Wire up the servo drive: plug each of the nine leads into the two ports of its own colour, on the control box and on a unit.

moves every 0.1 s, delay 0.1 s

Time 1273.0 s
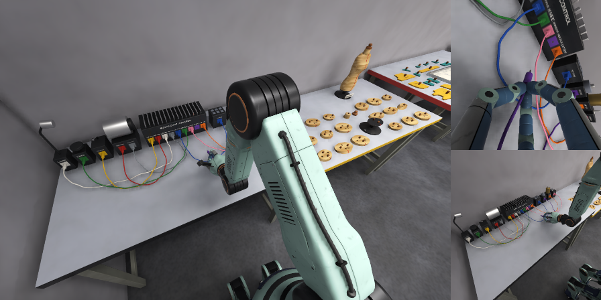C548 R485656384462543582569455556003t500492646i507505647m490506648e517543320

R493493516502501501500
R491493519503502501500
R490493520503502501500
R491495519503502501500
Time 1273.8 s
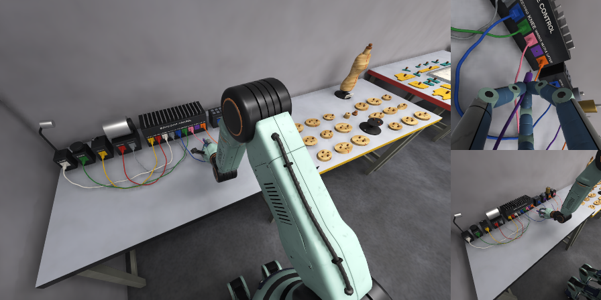C548 R478651400466535587574453548003t500492647i507505647m490506648e514547321

R490499519504503502500
R490500520503503501500
R490503519502502500500
R491506519502501501500
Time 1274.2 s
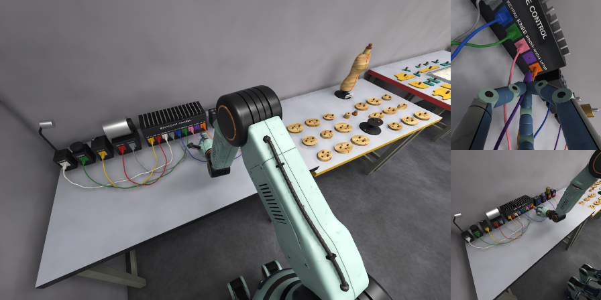C548 R474650408468530590577452543003t500492647i507504647m490506648e512552323

R491507519
R491507518501500500500
R492505515
R494503511
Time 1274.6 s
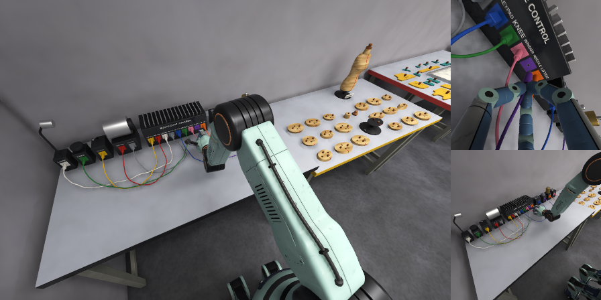C548 R470653417469528591577452541003t500492647i507504647m490506648e510558326

R496501508
R498501505
R499500503
R500500501
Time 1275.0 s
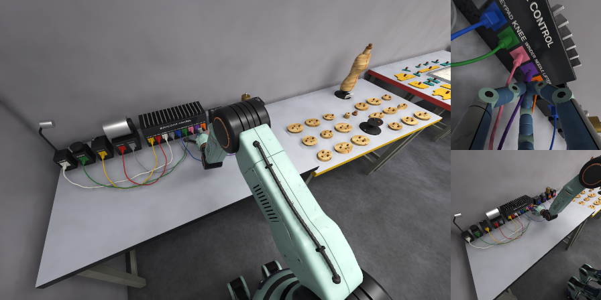C548 R468654421469528591577452541003t500492647i507504647m490506648e509561327

hold
hold
hold
hold
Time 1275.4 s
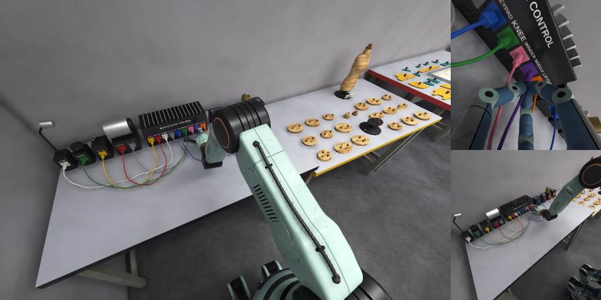C548 R468654421469527591577452541003t500492647i507504647m490506648e509561327

R500501500
R500503501501499501500
R501503501
R501503502501499500500
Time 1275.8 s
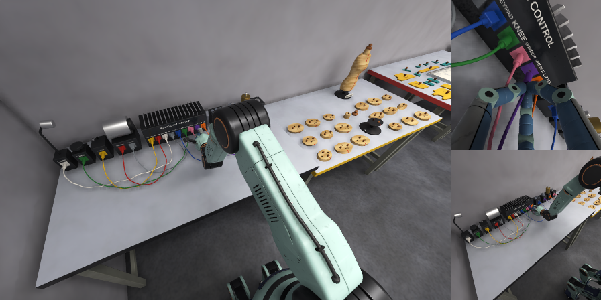C548 R468654421468527591577452541003t500492647i507504647m490506648e509562328

R500503502501499500500
R500502502
hold
hold
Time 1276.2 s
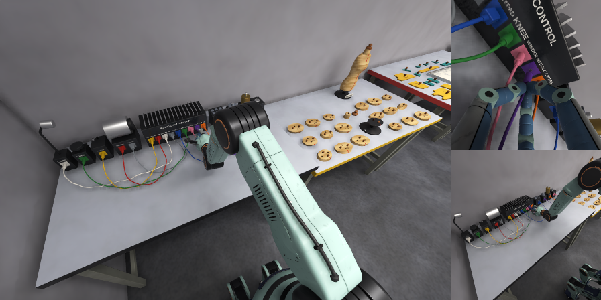C548 R468655422467526591577452542003t500492647i507504647m490506648e510563328

hold
hold
R500499501
hold
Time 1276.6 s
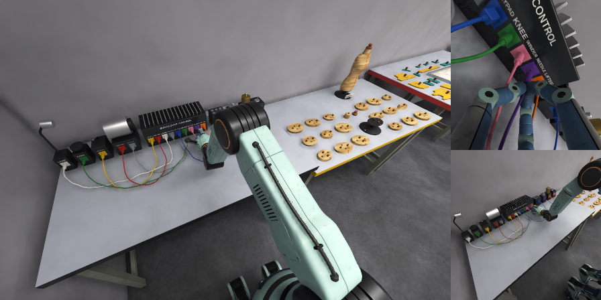C548 R468655422467526591577452542003t500492647i507504647m490506648e510563328

R500500502
R500501502
R500501502
R500501502
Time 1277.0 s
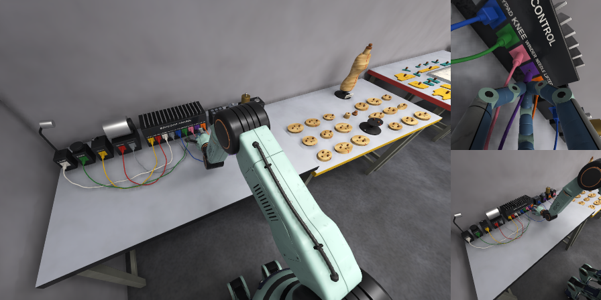C548 R468655423467526591577452541003t500492647i507504647m490506648e510564329

R499501502
R499500502
hold
hold
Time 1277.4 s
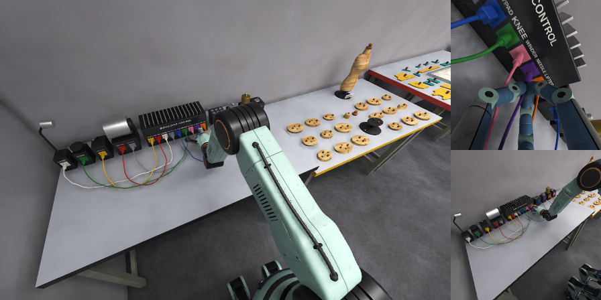C548 R468656423467526591577452542003t500492646i507504647m490506648e510564329

hold
R499500501
hold
R499500501t500500501
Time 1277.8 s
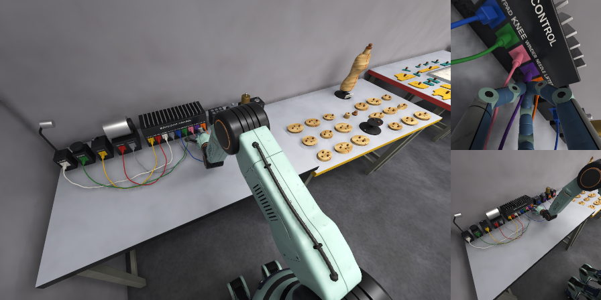C548 R467656424467526591577452542003t500492646i507504647m490506648e510564329

R499500502
hold
R499501502t500499500
hold
R499501502t500499499
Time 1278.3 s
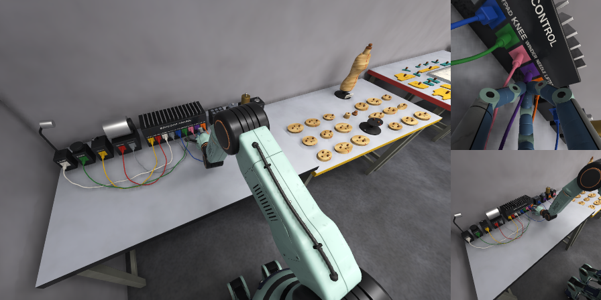C548 R467656424467526591577452542003t500492647i507505647m490506648e510564329

R499500503
R498500503t500500499m504498498
Rt500501500m507497497
Rt500502500m509496495
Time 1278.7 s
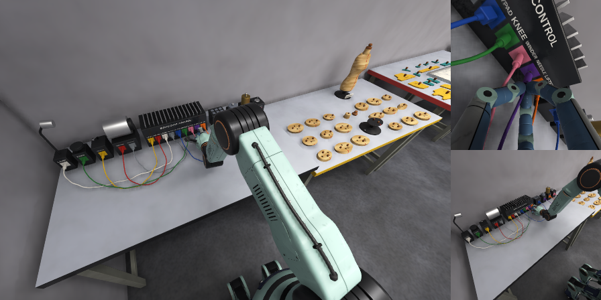C548 R467656424467526591577452542003t500491646i507504647m490505648e509565329

R499500502t500503501m511495494
Rt500503501m512494493
Rm513493492
Rt500501501m514491491
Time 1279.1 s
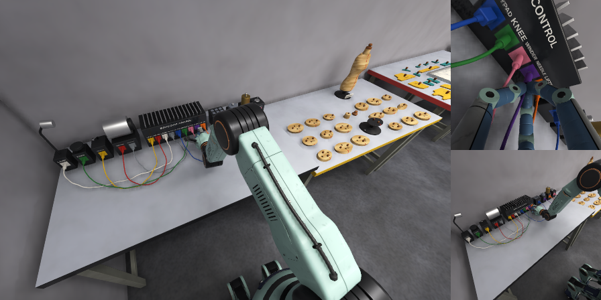C548 R467656425467526591577452542001t500493647i507505647m492506647e509565329

hold
hold
R500500502
R500500503501499500500
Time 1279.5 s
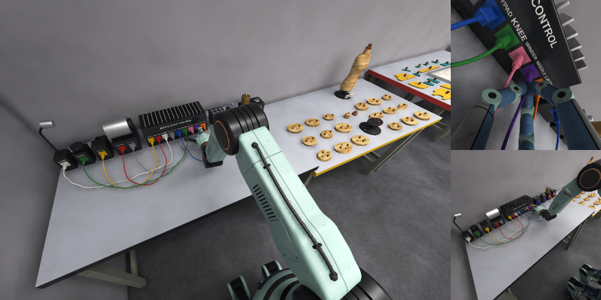C548 R467656424467526591577452542001t500494648i508505647m492506647e509565329

hold
R500501503501499500500
R499502503501499500500
R499502503501499500500
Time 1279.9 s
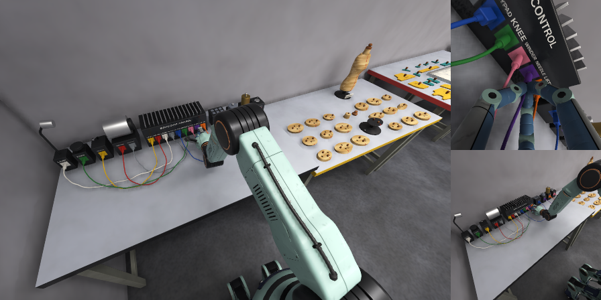C548 R467655425466525591576451542001t500494647i508505647m492506647e510565330

hold
R499501503501499501500t500498499m501498499
Rt500496498m501496498
R498501503501499500500t500495498m502494498
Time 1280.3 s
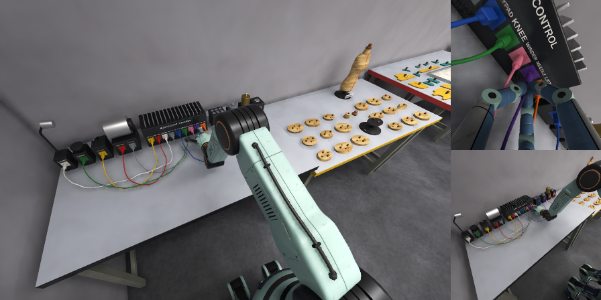C548 R467656425465523591576451542001t500493647i508505647m492506647e510566330

R498500503t500496498m504493498
R499500503501499500500t500499499m505494498
Rt500503501m507496498
R499500502501499500500t500508501m508499498
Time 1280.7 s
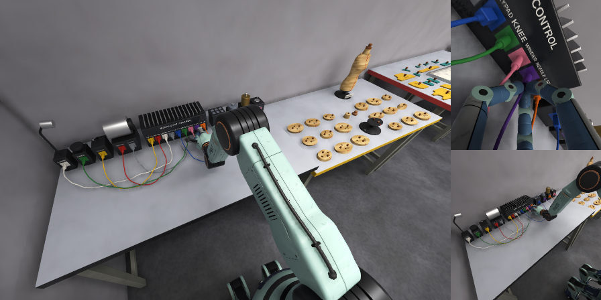C548 R466656425464522590576450543004t500488645i507504647m492502647e510567330

R499500503t500511501m508501497
R500501504501499500500t500511500m509500496
R499501505t500511499m509498495
R498501505501499501500t500507498m509493493
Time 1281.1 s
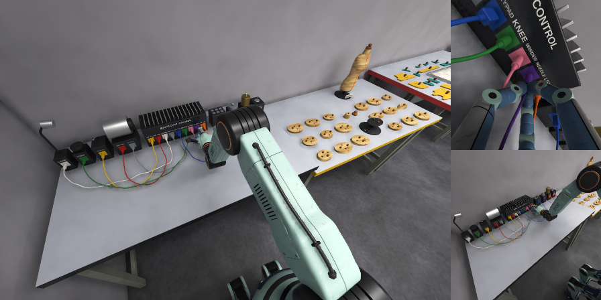C548 R467656425462522590575450543001t500495648i508506647m492508648e511567331

R498501505501499501500t500502496m508488492
R498501506501499500500
R498500506501499500500
R498500505501499500500t500497500m500496500
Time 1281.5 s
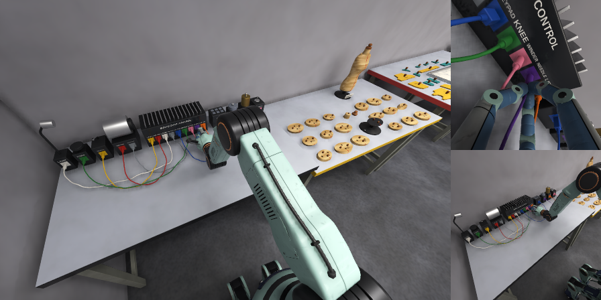C548 R466656426461520590575450544001t500495647i508506647m493508647e511568331

R498500504501499500500t500495500i498498499m501494500
R498500504501499501500t500494501m502491500
Ri499499499m503490499
R499501504t500499501m505490498
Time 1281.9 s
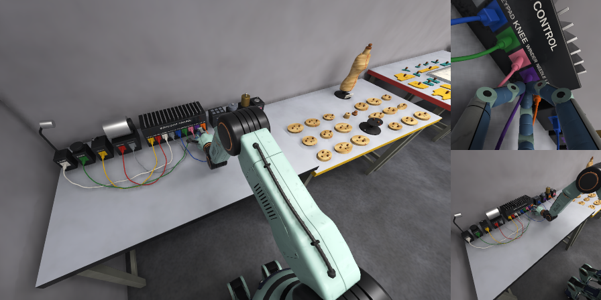C548 R466656426460519590574450544003t500490646i507503647m491504647e511568332

Rt500504500i500501500m506492496
Rt500509499i501502501m508495495
hold
Rt500506497i499500500m501503498
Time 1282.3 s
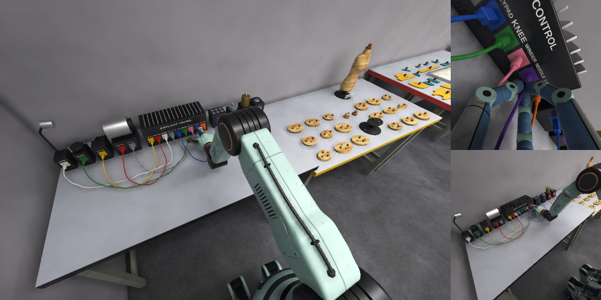C548 R466656426460519589574450544003t500488648i507504646m492502648e511569332

Rt500507495m500504498
R499500502t500508493i498498499m500504497
Rt500508493i498496499m502501497
R500500502t500508494i498493498m504498497
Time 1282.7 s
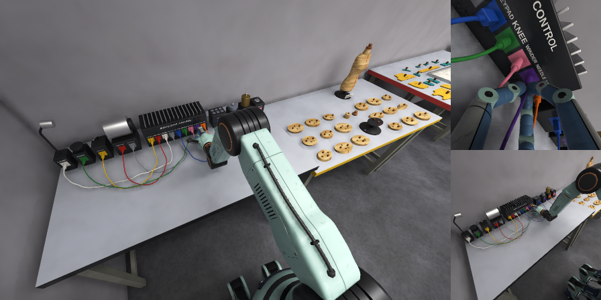C548 R466656426459519589574450544003t500492646i507506647m491507646e511569332

Rt500507496i499491498m506494498
R500501502
hold
R499501503t500500503i499499500m502496501
